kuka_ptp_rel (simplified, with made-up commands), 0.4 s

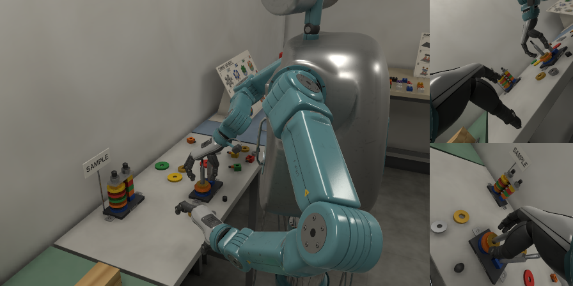R joints 58 23 -96 124 13 -91 83, 348 -16 75, 2 -3 -100, 96 28 1, 48, tips 15 16 124, 21 78 125, 4 78 125. L joints -53 60 -6 125 53 24 -22, 274 250 82, 55 -33 -77, -66 40 -64, 96, tips 15 12 123, 21 -106 124, 4 -106 125. Torso joints 352. Base. Camera -36 970 710, 30 -85 -44, -94 -33 0

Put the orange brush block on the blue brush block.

R: PTP_REL {A1 1.84, A2 -0.29, A3 0.89, A4 1.90, A5 2.37, A6 -2.04, A7 0.16}
R: GRIP(47.9)
L: PTP_REL {A1 0.39, A2 -0.05, A3 -0.44, A4 -0.31, A5 -0.15, A6 0.07, A7 0.11}
SET_torso({t1 1.4})
